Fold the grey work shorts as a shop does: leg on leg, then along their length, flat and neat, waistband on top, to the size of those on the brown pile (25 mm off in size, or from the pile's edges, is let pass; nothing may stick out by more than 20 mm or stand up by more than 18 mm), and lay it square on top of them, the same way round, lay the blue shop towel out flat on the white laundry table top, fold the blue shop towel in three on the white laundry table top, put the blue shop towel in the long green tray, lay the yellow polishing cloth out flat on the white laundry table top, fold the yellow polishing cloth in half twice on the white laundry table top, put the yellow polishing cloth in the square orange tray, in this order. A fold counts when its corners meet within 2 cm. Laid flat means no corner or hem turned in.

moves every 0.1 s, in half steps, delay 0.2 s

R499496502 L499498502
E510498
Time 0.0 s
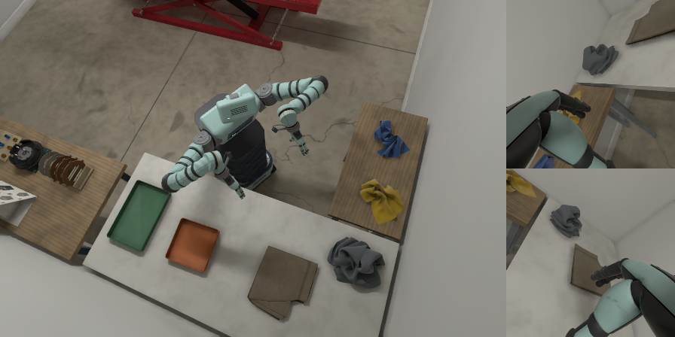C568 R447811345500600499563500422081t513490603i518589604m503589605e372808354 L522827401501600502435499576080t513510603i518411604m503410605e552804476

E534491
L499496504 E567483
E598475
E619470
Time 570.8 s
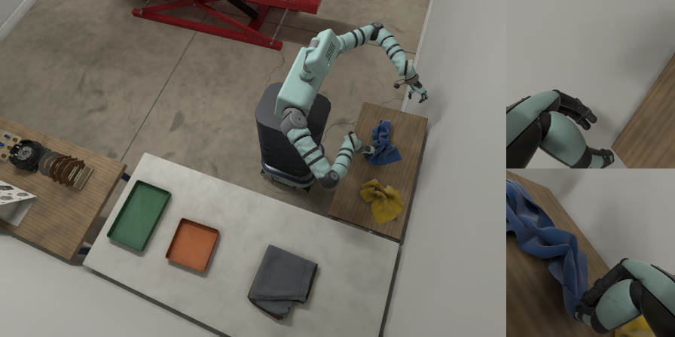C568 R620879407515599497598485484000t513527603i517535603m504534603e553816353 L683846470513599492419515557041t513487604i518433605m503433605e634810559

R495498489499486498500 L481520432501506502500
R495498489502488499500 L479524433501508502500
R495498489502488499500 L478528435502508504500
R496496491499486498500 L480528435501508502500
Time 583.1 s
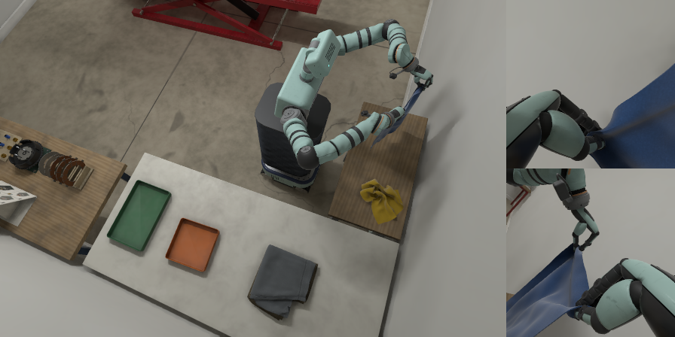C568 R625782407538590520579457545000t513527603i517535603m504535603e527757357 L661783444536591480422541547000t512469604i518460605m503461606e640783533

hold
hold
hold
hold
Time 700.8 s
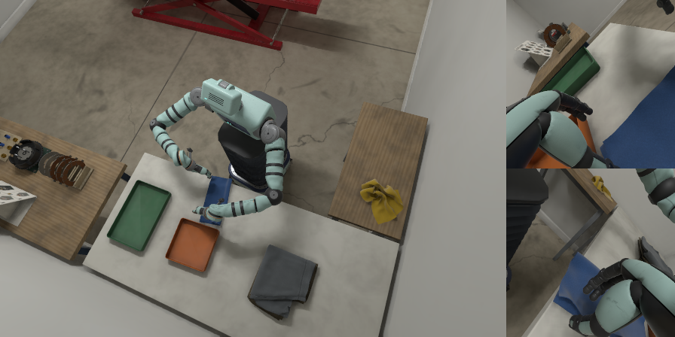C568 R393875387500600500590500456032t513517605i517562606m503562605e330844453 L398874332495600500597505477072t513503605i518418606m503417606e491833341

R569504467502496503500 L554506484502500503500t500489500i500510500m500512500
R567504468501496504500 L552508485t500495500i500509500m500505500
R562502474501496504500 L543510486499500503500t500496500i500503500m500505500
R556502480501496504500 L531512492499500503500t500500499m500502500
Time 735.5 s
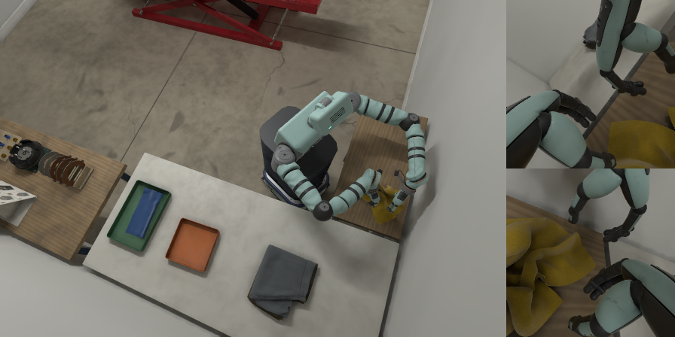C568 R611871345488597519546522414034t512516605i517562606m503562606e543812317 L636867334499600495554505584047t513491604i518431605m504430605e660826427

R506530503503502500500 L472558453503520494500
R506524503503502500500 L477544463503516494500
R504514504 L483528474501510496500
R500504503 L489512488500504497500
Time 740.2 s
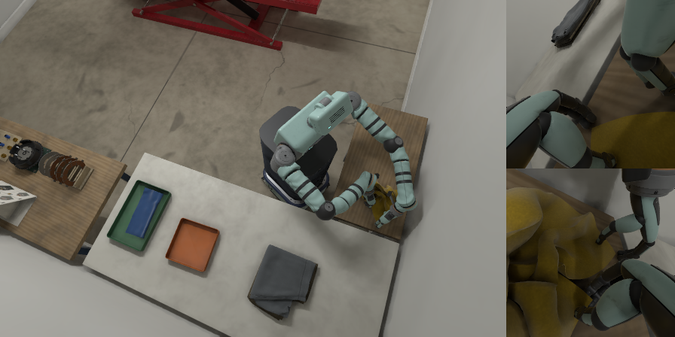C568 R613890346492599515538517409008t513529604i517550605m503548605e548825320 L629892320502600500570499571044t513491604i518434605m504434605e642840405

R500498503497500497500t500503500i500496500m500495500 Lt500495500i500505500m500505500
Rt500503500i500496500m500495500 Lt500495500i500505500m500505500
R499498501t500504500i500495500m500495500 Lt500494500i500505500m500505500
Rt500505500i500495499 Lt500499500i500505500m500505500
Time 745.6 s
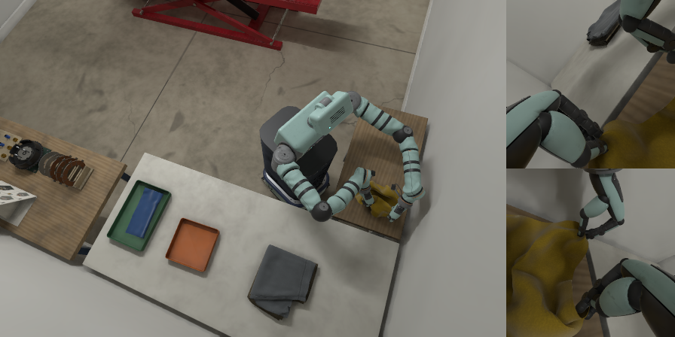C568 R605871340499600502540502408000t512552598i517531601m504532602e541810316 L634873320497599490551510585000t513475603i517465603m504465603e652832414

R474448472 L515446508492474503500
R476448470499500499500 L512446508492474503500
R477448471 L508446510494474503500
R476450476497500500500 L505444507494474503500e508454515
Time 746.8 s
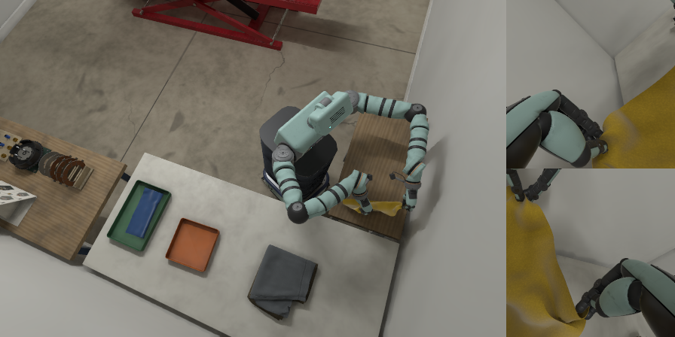C568 R592837322502600494541494409000t512552598i517531601m504532602e516792312 L639837324503597476495525597000t513475603i517465603m504465603e659806428

R486442479496500499500 L502444510496478499500
R489440479494500497500 L501442511496478499500
R489440479493500496500 L499440510494476500500
R491444481494500497500 L500442508494478500500
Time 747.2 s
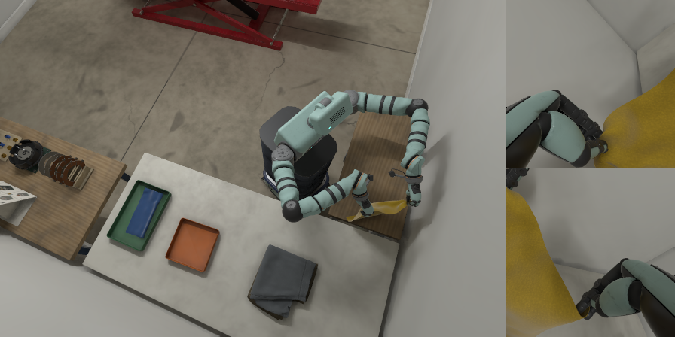C568 R589824316503600491541490409000t512552598i517531601m504532602e510788313 L640825325509596472479529593000t513475603i517465603m504465603e657799430

R492454488496500499500 L500454506496484499500
R494468495 L499468504497488497500
R497482497499500499500 L497482503499492499500
hold
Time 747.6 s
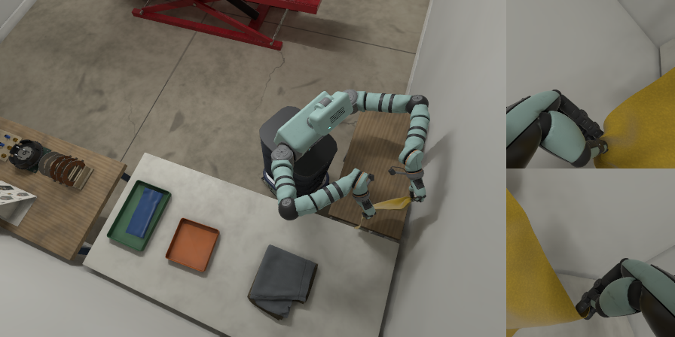C568 R588814313505599487541486410000t512552598i517531601m504532602e507784314 L641815326513595470466532588000t513475603i517465603m504465603e655792430

hold
hold
hold
hold
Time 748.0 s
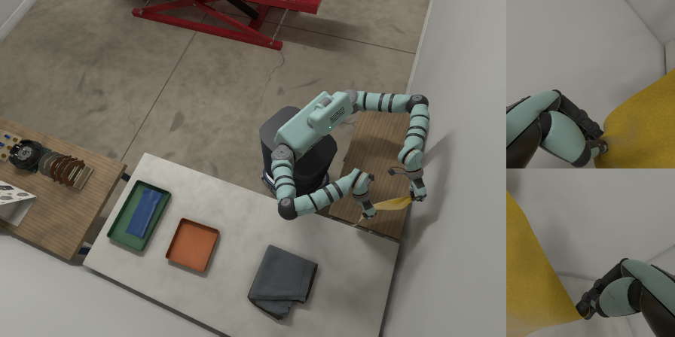C568 R588813312505599487541486410000t512552598i517531601m504532602e506784314 L640813326514594470464533587000t513475603i517465603m504465603e654791429

hold
hold
hold
hold
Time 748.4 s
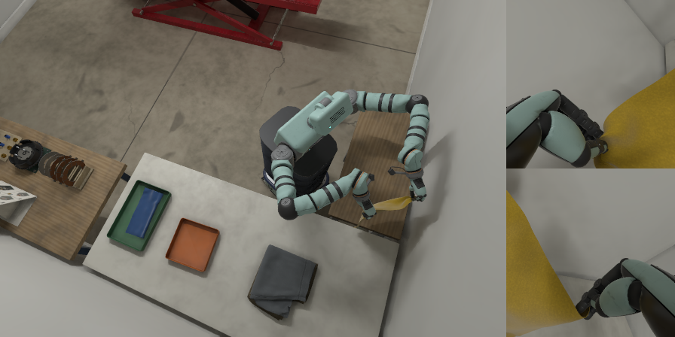C568 R588812312505599487541486410000t512552598i517531601m504532602e506784314 L640813326514594470464533587000t513475603i517465603m504465603e654791429

hold
hold
hold
hold
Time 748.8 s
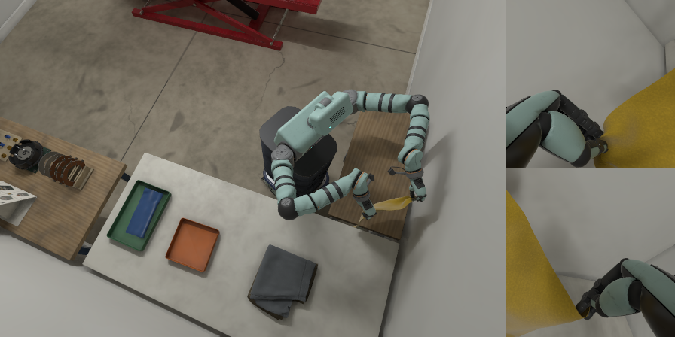C568 R588813312505599487541486410000t512552598i517531601m504532602e506784314 L640813326514594470464533587000t513475603i517465603m504465603e654791429

hold
hold
hold
hold
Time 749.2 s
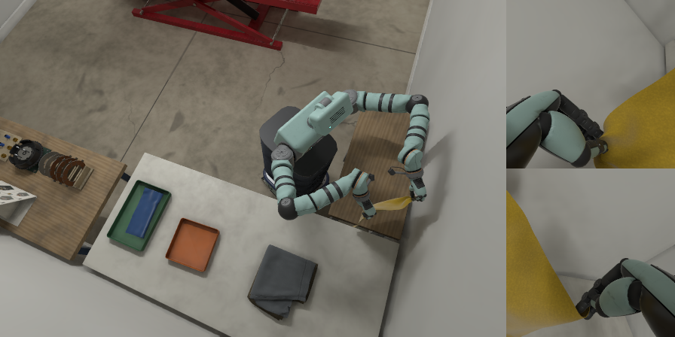C568 R588813312505599487541486410000t512552598i517531601m504532602e506784314 L640813326514594470464533587000t513475603i517465603m504465603e654791429

hold
hold
hold
hold
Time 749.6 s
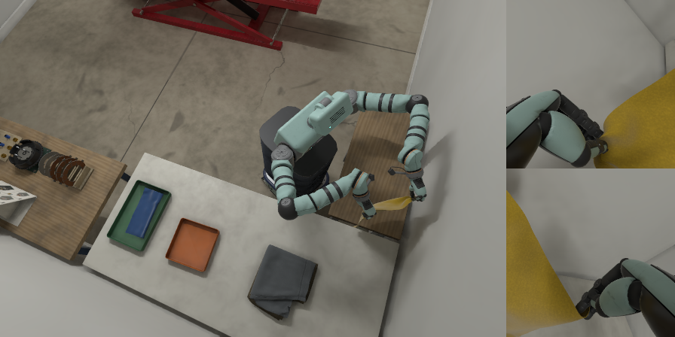C568 R588813312505599487541486410000t512552598i517531601m504532602e506784314 L640813326514594470464533587000t513475603i517465603m504465603e654791429

R494498503500502500500 L500500494500502500500
R489498506500504500500 L498504487500504500500
R486498506500504500500 L495506479500504500500
R483500507500506500500 L493506475500506500500
R483502507500506500500 L492508474499506499500
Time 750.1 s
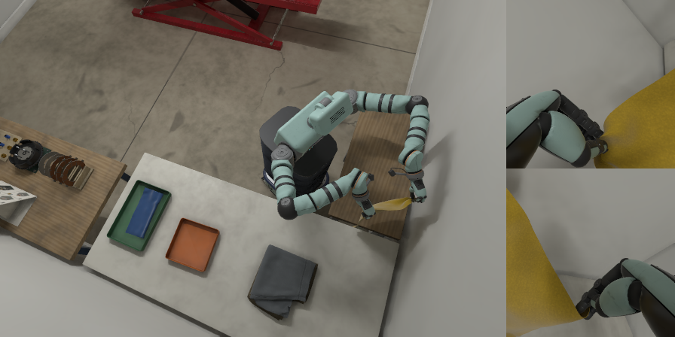C568 R587813313505599487540486409000t512552598i517531601m504532602e506783314 L640814325513595470465533588000t513475603i517465603m504465603e654791428

R486502509500506500500 L492510474499506499500
R486500509500506500500 L494510473500506500500
R485500508500506500500 L492510474500506500500
R486502506500506500500 L492512474497506500500
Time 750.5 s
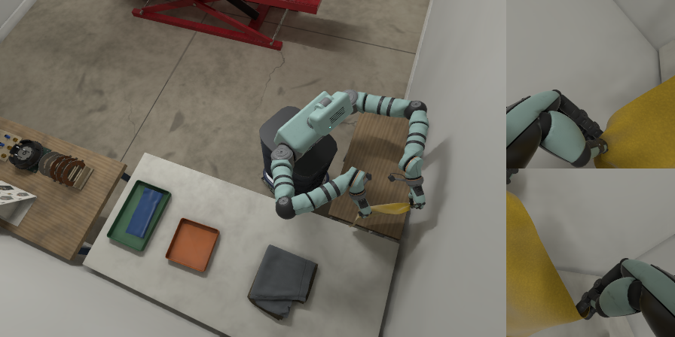C568 R583814314505599486535486408000t512552598i517531601m504532602e504782315 L639817318512595470469533589000t513475603i517465603m504465603e652794423

R488500508500506500500 L492512474497506500500
R489500509499506501500 L490512475500506500500
R489502509499506501500 L489510477500506500500
R491500510500506500500 L490508475499506499500
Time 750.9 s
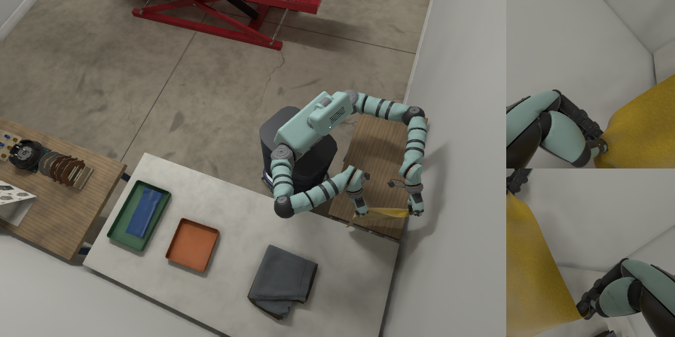C568 R581815315504599486531486406000t512552598i517531601m504532602e502781316 L637820312510594469473533591000t513475603i517465603m504465603e650797417

R494498513500506500500 L489508474499506499500
R495500514500506500500 L487510475499506499500
R495502514500506500500 L489512477499506501500
R495500514500506500500 L489512477500506500500
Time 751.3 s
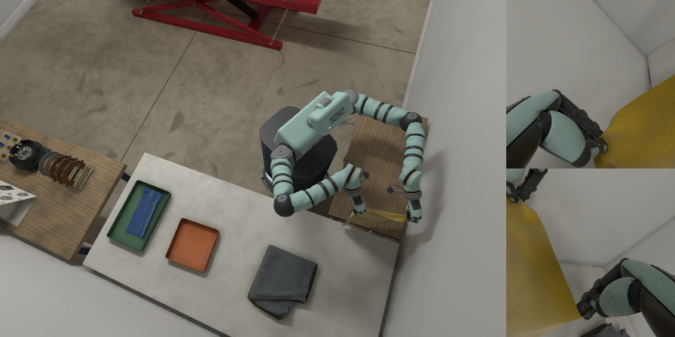C568 R579815317503599486527485405000t512552598i517531601m504532602e503779317 L635823306509595469478532592000t513475603i517465603m504465603e647799412

R496498513500506500500 L489510477499504499500
R498500511 L491506483499504499500
R499500510500502500500 L492504490
hold
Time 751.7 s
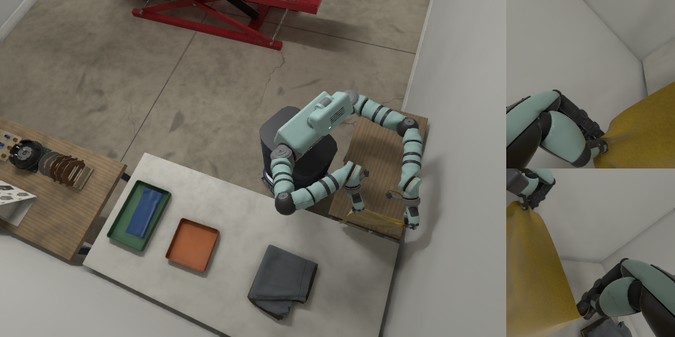C568 R578816319503599485522485404000t512552598i517531601m504532602e504777318 L633826300508595468482533593000t513474603i517465603m504465603e644802407

hold
hold
hold
hold
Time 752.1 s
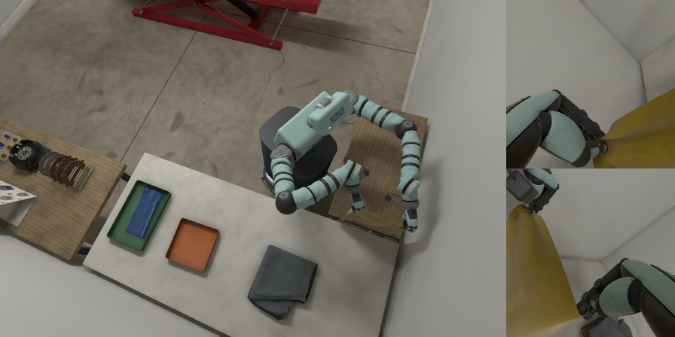C568 R578817320502599485521485403000t512552598i517531601m504532602e504776319 L632827298508594468483533593000t513474603i517465603m504465603e643803405

hold
hold
L500496506
hold
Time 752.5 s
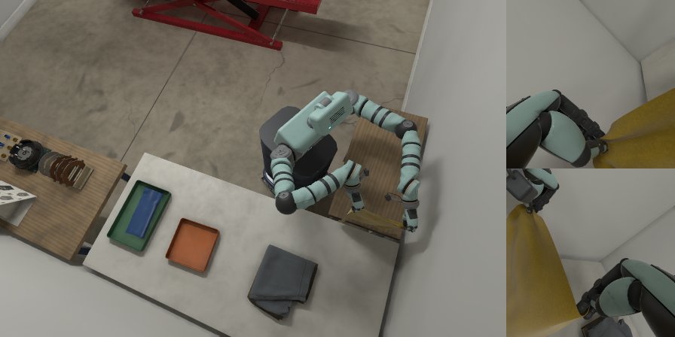C568 R578817320502599485521485403000t512552598i517531601m504532602e504776319 L632827298508594468483533593000t513474603i517465603m504465603e643803405

R503496506 L502496507e499496501 B500500499
R505496507e511506497 L505496510 B501500497
R505496510500498500500 L508496512500498500500 B502499495
R508498509 L511500512 B502499494
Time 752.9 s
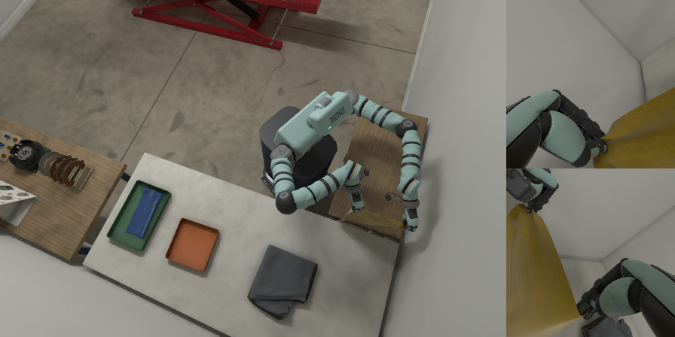C568 R578816320502599485521485403000t512552598i517531601m504532602e504776319 L632827298508594468483533593000t513474603i517465603m504465603e643802406

R509496511500498500500 L512496516500498500500 B502499493
R511498515500496500500 L513498522500496500500 B502498492
R513496519500496500500 L515496526500496500500 B502498491
R514496517500496500500 L516496524500496500500 B502498490
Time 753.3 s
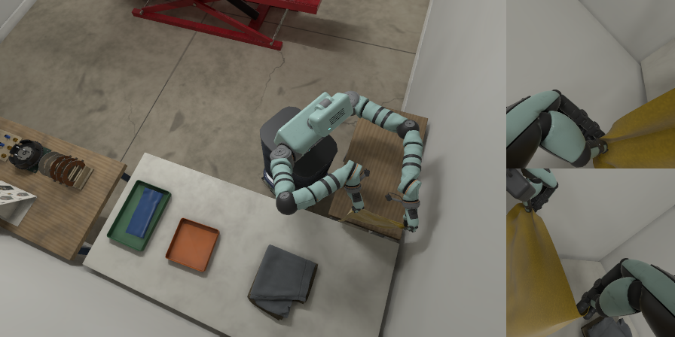C568 R578817320502599486521485403000t512552598i517531601m504532602e505776318 L632827298508594468483533593000t513474603i517465603m504465603e645802405

R519498518500494500500 L521496528500496500500 B503498488
R519498518500494500500 L523498529500496500500 B504498487
R519498521500494500500 L524498530502494501500 B504498486
R523496523500494500500 L527498534502494501500e517492527 B504497485
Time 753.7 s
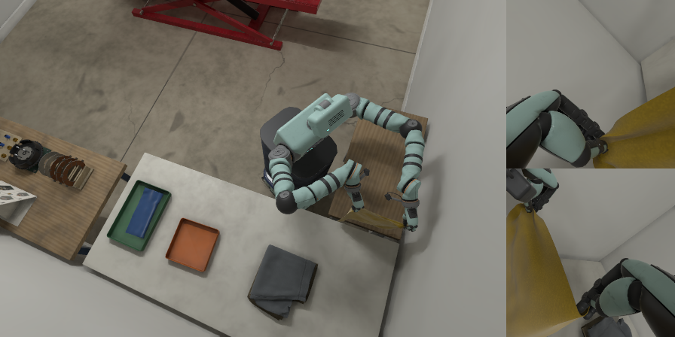C568 R578816321502599486521485403000t512552598i517531601m504532602e505776318 L632827299508594468483533593000t513474603i517465603m504465603e648802405

R523496526501494498500 L526496538500494500500 B504497483
R522496527500494497500 L528496539500492500500 B504497482
R524496528498492499500 L530496540500492500500 B505497482
R526496529500492500500 L531496542500492500500 B505497481
